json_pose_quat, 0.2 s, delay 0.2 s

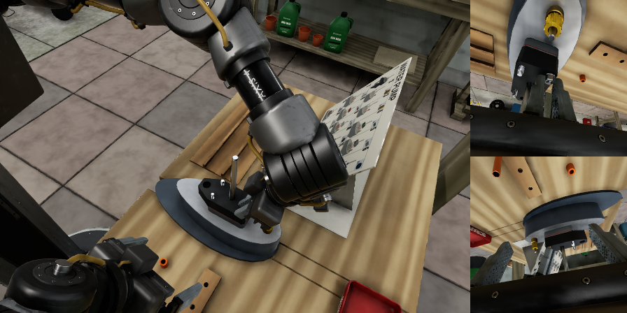R 468 -9 992, 17 56 -81, -96 29 0, 110. L 545 160 946, -47 1 -88, -3 -100 0, 12. Base. Camera 602 -128 1468, -18 61 -77, 94 34 5
{"right": {"position": [0.468, -0.009, 0.992], "rotation": [0.249, -0.565, 0.765, 0.185], "gripper": 0.110}, "left": {"position": [0.545, 0.160, 0.946], "rotation": [0.005, -0.970, 0.012, 0.242], "gripper": 0.012}, "base": [0.000, 0.000, 0.000]}

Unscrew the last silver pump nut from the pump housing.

{"right": {"position": [0.469, -0.009, 0.992]}, "left": {"position": [0.545, 0.159, 0.944], "rotation": [-0.038, -0.959, -0.148, 0.237], "gripper": 0.000}}
